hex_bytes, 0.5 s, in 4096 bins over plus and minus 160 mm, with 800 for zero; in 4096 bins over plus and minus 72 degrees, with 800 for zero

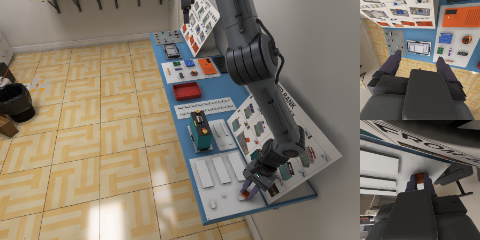R 245 779 365, -27 94 -20, 66 2 -75, 21. L 30 508 1283, 4 93 36, 4 35 -93, 94. Base. Camera 1622, 0 73 68, 100 0 0

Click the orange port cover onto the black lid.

7A07BD6DD80080C81EFFF800800800800800800000800800800
